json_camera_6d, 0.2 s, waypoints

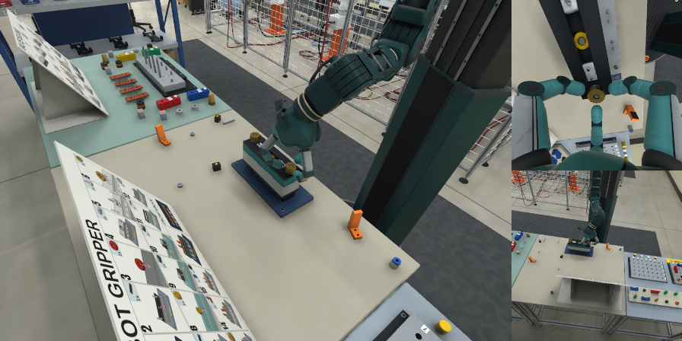R 82 -3 659, -3 73 68, 99 13 -9, 40, tips 0 -28 136, 24 14 136, -24 14 136. Base. Camera 551, 4 -73 -68
{"arm": {"position": [0.082, -0.003, 0.659], "rotation": [0.154, -0.673, 0.723, 0.988, 0.129, -0.090], "gripper": 0.040, "thumb": [0.000, -0.028, 0.136], "index": [0.024, 0.014, 0.136], "middle": [-0.024, 0.014, 0.136]}, "base": [0.000, 0.000, 0.000]}

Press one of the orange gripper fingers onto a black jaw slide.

{"arm": {"position": [0.080, -0.006, 0.662], "rotation": [0.153, -0.674, 0.723, 0.988, 0.129, -0.089], "gripper": 0.040, "thumb": [0.000, -0.028, 0.136], "index": [0.024, 0.014, 0.137], "middle": [-0.024, 0.014, 0.136]}, "base": [0.000, 0.000, 0.000]}
